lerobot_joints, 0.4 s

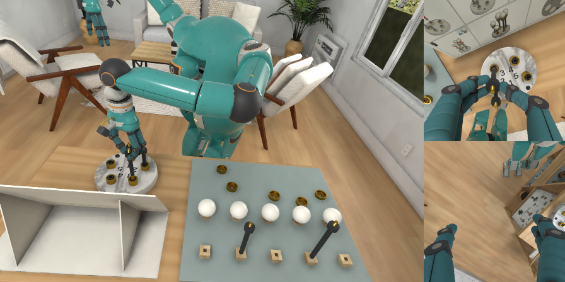R joints -20 134 45 106 131 -87 -54, 353 -305 325, 0 0 -100, 0 100 0, 126, tips 0 -75 146, 12 74 147, -12 74 147. L joints 84 58 -63 93 -89 96 -14, 494 208 161, 0 2 -100, 40 -92 -2, 15, tips 0 16 144, 12 -16 146, -12 -16 146. Torso joints 486. Base. Camera 697 740 646, -56 -55 -62, -75 65 10
{"right_j1.pos": -20.0, "right_j2.pos": 134.2, "right_j3.pos": 45.1, "right_j4.pos": 105.7, "right_j5.pos": 131.2, "right_j6.pos": -87.0, "right_j7.pos": -53.5, "right_grip.pos": 100, "right_thumb_x.pos": 0.0, "right_thumb_y.pos": -74.9, "right_thumb_z.pos": 145.6, "right_index_x.pos": 11.5, "right_index_y.pos": 73.7, "right_index_z.pos": 146.7, "right_middle_x.pos": -11.5, "right_middle_y.pos": 73.7, "right_middle_z.pos": 146.7, "left_j1.pos": 84.2, "left_j2.pos": 57.5, "left_j3.pos": -62.9, "left_j4.pos": 92.6, "left_j5.pos": -89.2, "left_j6.pos": 96.5, "left_j7.pos": -13.9, "left_grip.pos": 12, "left_thumb_x.pos": 0.0, "left_thumb_y.pos": 15.8, "left_thumb_z.pos": 144.4, "left_index_x.pos": 11.5, "left_index_y.pos": -15.9, "left_index_z.pos": 145.9, "left_middle_x.pos": -11.5, "left_middle_y.pos": -16.3, "left_middle_z.pos": 145.9, "t1.pos": 485.9, "forward.pos": 0.0, "left.pos": 0.0, "turn_left.pos": 0.0}

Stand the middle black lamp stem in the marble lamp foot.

{"right_j1.pos": -20.0, "right_j2.pos": 134.2, "right_j3.pos": 45.1, "right_j4.pos": 105.7, "right_j5.pos": 131.2, "right_j6.pos": -87.0, "right_j7.pos": -53.5, "right_grip.pos": 100, "right_thumb_x.pos": 0.0, "right_thumb_y.pos": -74.9, "right_thumb_z.pos": 145.6, "right_index_x.pos": 11.5, "right_index_y.pos": 73.6, "right_index_z.pos": 146.8, "right_middle_x.pos": -11.5, "right_middle_y.pos": 73.6, "right_middle_z.pos": 146.8, "left_j1.pos": 83.4, "left_j2.pos": 57.4, "left_j3.pos": -63.3, "left_j4.pos": 92.8, "left_j5.pos": -89.9, "left_j6.pos": 95.6, "left_j7.pos": -13.9, "left_grip.pos": 0, "left_thumb_x.pos": 0.0, "left_thumb_y.pos": 2.4, "left_thumb_z.pos": 139.0, "left_index_x.pos": 11.5, "left_index_y.pos": -5.3, "left_index_z.pos": 142.4, "left_middle_x.pos": -11.5, "left_middle_y.pos": -5.7, "left_middle_z.pos": 142.2, "t1.pos": 485.9, "forward.pos": 0.2, "left.pos": 0.1, "turn_left.pos": 0.0}
